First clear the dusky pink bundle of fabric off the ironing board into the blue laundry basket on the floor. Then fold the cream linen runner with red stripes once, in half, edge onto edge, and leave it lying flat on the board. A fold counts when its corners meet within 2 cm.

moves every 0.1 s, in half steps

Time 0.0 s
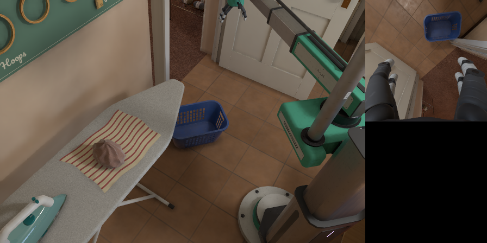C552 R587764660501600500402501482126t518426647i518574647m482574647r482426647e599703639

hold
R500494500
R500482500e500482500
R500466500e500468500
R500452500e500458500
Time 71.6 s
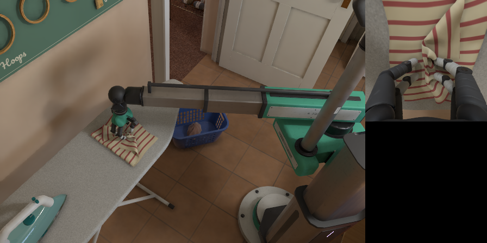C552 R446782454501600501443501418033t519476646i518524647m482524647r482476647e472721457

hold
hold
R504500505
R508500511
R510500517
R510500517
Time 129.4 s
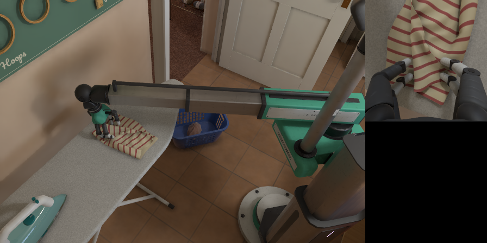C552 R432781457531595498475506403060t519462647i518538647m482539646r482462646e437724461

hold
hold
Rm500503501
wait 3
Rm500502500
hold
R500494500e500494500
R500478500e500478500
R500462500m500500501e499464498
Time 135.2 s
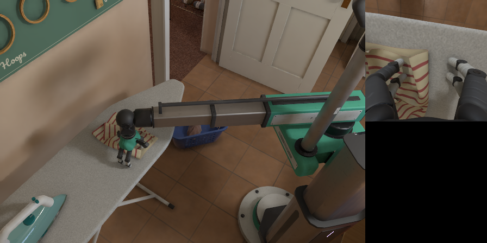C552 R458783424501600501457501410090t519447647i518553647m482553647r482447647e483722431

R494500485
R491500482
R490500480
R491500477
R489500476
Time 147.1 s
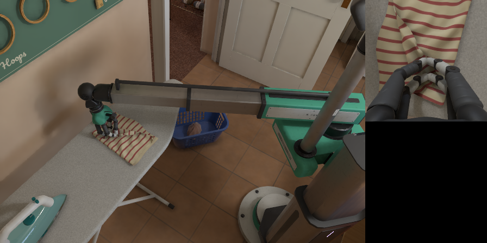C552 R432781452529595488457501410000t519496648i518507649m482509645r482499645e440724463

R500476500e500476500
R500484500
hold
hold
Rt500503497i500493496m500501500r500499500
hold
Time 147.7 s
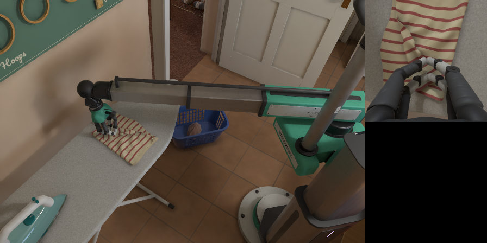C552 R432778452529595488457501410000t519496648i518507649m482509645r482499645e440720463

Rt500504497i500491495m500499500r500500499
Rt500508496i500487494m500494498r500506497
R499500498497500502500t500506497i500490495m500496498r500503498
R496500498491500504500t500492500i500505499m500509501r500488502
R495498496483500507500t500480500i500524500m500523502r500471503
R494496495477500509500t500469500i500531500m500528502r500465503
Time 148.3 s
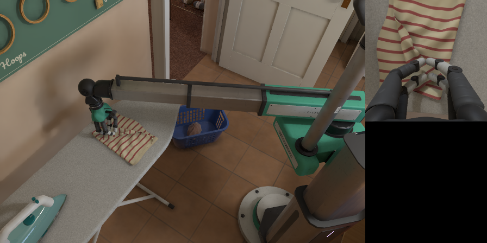C552 R432778452526595481458494410008t519488647i518511647m482516646r482489646e441720465

R494492495476500511500t500474500i500527500r500473501
R494490495476500511500
R494488495478500511500
R494488495480500510500
R496492498485500506500
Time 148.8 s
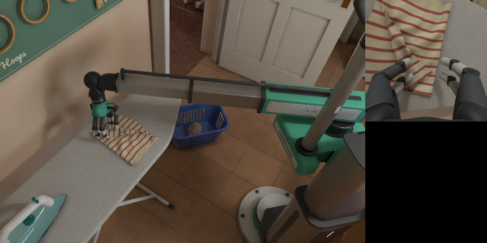C552 R430774450516591461460470413060t519462647i518538647m482537647r482462647e445720475

R497498500
hold
hold
hold
R500502500
R500512500e501512502
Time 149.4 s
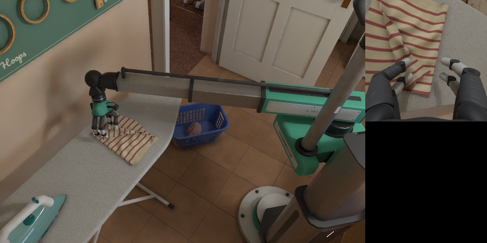C552 R429773450516590458460467414060t519462647i518538647m482538647r482462647e445721476

R500522500e501522502
R500524500e501522502
hold
hold
hold
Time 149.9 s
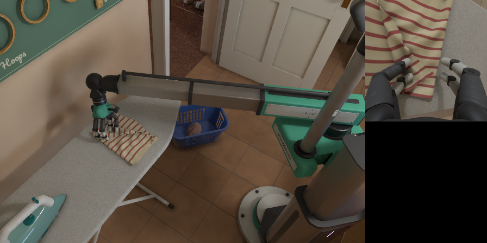C552 R429777450516590459460467414060t519462647i518538647m482538647r482462647e445724476

hold
R498500494
R498500487
R497500482
R496500481
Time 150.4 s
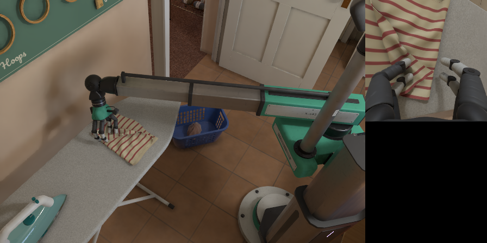C552 R429777447516590459460467414060t519462647i518538647m482538647r482462647e444724474

R496500481
R496500481
R497500482
R498500484
hold
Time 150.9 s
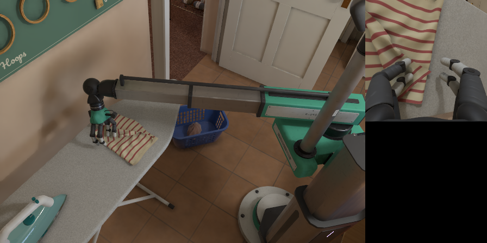C552 R428777442516590459460467414060t519462647i518538647m482538647r482462647e443724469

hold
R500500500
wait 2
R499500498
R499500496
R498500494
R498500494
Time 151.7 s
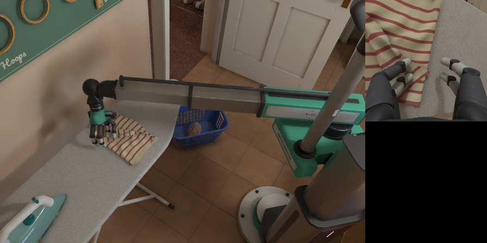C552 R428777441516590459460467414060t519462647i518538647m482538647r482462647e443724468

R498500494
R496500495
R496500495
R498500494
R498500494
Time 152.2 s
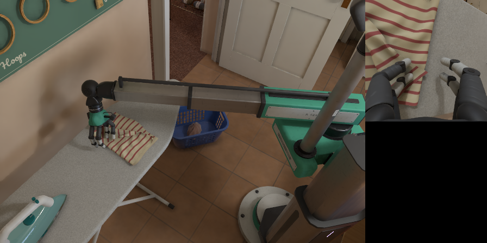C552 R427777439516590459460467414060t519462647i518538647m482538647r482462647e443724467

R496500495
hold
hold
hold
R500496500
R500486500e501486502
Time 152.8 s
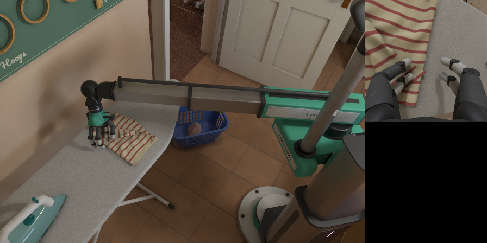C552 R427777439516590459460467414060t519462647i518538647m482538647r482462647e442724466

R500478500e501478502
R500478500e501480502
hold
hold
R500502500
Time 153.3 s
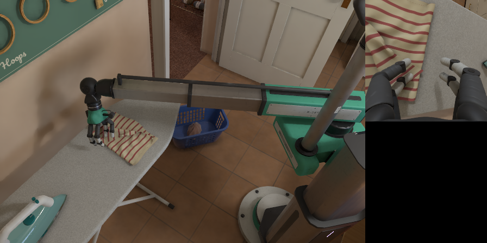C552 R427773439516590459460467414060t519462647i518538647m482538647r482462647e442720466

hold
hold
R500504500506500498500t500505500i500495500m500495500r500505500
R499508498511500494500
R498510497515500494500t500505500i500495500m500495500r500505500
R499510498518500491500t500506500i500495500m500495500r500505500
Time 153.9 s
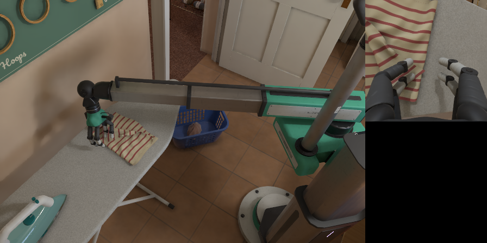C552 R426775439518592465459475412052t519466647i518534647m482533647r482466647e440720462

R499510496520500490500t500506500i500495500m500495500r500505500
R499508496523500491500t500504499i500494499m500495499r500506499
R499506496524500489500t500512497i500483496m500483496r500517496
R499504496524500489500t500501500i500499500m500499500r500501500
R496502495524500489500i500502501m500502501r500498501
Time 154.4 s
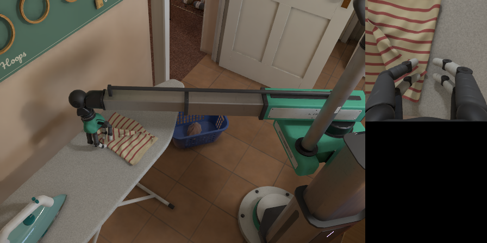C552 R426778438528595488457501410031t519476646i518523645m482523645r482477645e435720451

R498498494526500488500
R498496494526500488500
R498492494526500488500t500499500
R498490494523500488500
R498488494522500489500
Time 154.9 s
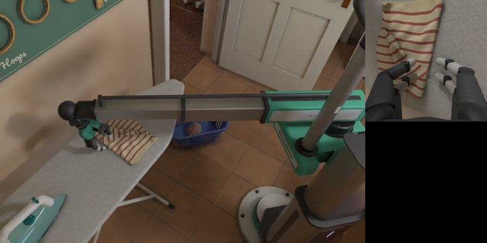C552 R426777437539592510459527413040t519472647i518528647m482528647r482472647e428720437

R499488496521500492500
R499490496518500494500
R499494496510498497500
hold
hold
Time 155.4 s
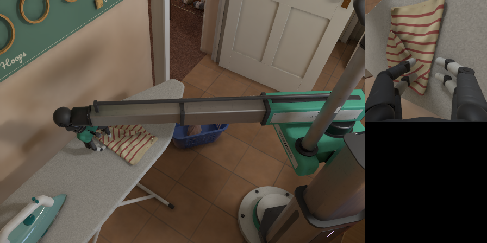C552 R426776436542589520461538416040t519472647i518528647m482528647r482472647e426720430

R502504503495500504500
R506508505492500506500
R509510508489500508500
R508512507487498510500
R508510507489498508500
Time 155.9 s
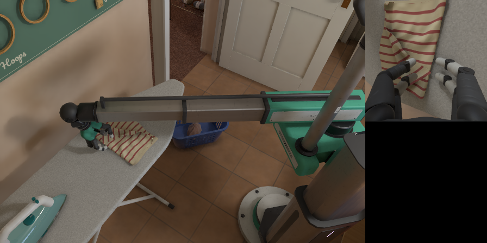C552 R428778438536593512459527413040t519472647i518528647m482528647r482472647e430720435

R506508505493500508500
R504504502496500505500
hold
hold
hold
R500504503
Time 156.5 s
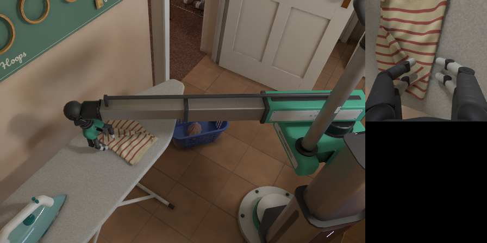C552 R428778438533594510459524412040t519472647i518528647m482528647r482472647e433720437

R501514502e500514503
R500522500e498522501
R499520498
hold
hold
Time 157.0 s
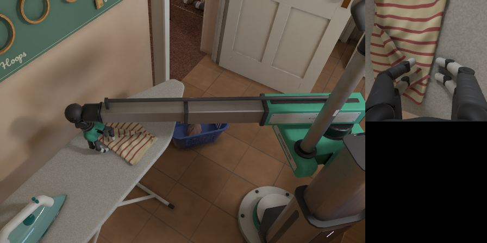C552 R428782438533594510459524412040t519472647i518528647m482527646r482472647e433724437

hold
Rm500502501
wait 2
R501500504m500503502
R503500508
R504500509
R503500510503500498500
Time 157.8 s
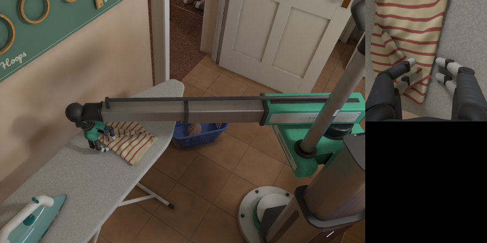C552 R428782439532594510459523412040t519472647i518528647m482529646r482472647e434724438

R504500512
R504500512
R504500512
R502500509504502495500m500500502
R502498509506502495500m500499502
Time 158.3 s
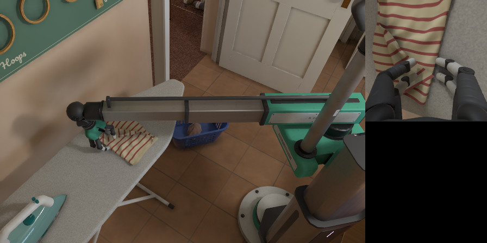C552 R429782440532594510459523412040t519472647i518528647m482530646r482472647e434724439

R502496506508500494500
R501496504510500493500m500499502
R500494503510500493500
R501494502511500494500
R500494500509500496500
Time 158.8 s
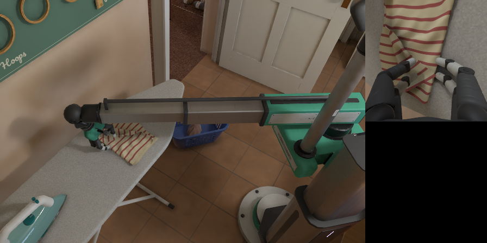C552 R429781441536592517460532414040t519472647i518528647m482528648r482472647e433724436

R500492500506502495500
R498494501505502496500m500499499
R500498500503500498500
hold
R499500498
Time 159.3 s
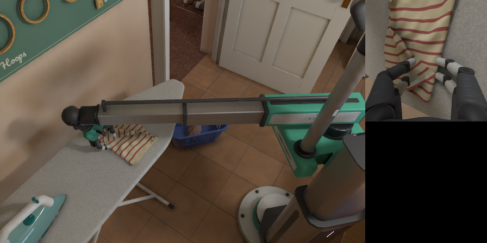C552 R429780441538590521460536416040t519472647i518528647m482527647r482472647e431724434

hold
hold
Rt500503500i500497500m500496500r500503500
Rt500505500i500495500m500494500r500505500
Rt500505500i500495500r500505500
Rt500505500i500495500m500494500r500505500
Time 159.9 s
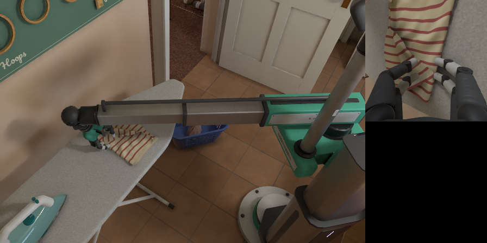C552 R429780441538590521460536416032t519476647i518524647m482523647r482476647e431724434

Rt500505500i500495500m500494500r500505500
Rt500505500i500495500m500494500r500505500
Rt500505500i500495500m500494500r500505500
Rt500505500i500495500m500494500r500506500
Rt500505500i500495500m500494500r500506500
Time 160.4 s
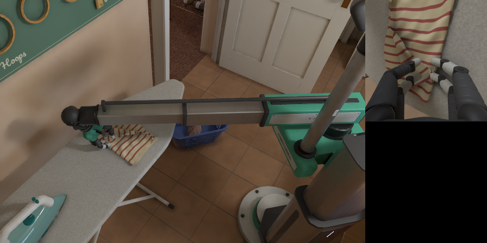C552 R429780441538590521460536416018t519484647i518517647m482515647r482483647e431724434

Rt500505500i500495500m500494500r500506500
Rt500505500i500495500m500493500r500506500
Rt500505500i500495500m500493500r500506500
Rt500505500i500495500m500493499r500506500
Rt500505500i500494500m500493499r500506500
